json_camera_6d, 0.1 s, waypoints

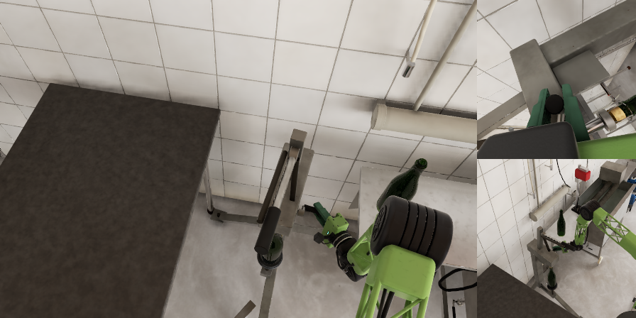R 259 158 1347, -44 -65 62, -9 72 69, 18. Base. Camera 1342, 0 -53 -85
{"arm": {"position": [0.259, 0.158, 1.347], "rotation": [0.893, -0.253, 0.373, -0.086, 0.717, 0.692], "gripper": 0.018}, "base": [0.000, 0.000, 0.000]}

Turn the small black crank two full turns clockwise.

{"arm": {"position": [0.257, 0.170, 1.351], "rotation": [0.895, -0.250, 0.370, -0.086, 0.717, 0.692], "gripper": 0.010}, "base": [0.000, 0.001, 0.000]}
